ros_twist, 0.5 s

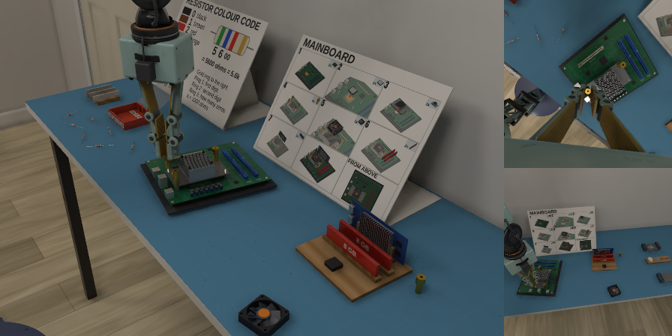R 528 -231 100, 0 0 -100, 54 -84 0, 13. Camera 75 -1125 632, 52 68 -51, 79 -61 0

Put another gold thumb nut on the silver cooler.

twist: {linear: {x: -0.001, y: 0.000, z: -0.004}, angular: {x: 0.00, y: 0.00, z: 0.00}}
gripper: {position: 0.011}
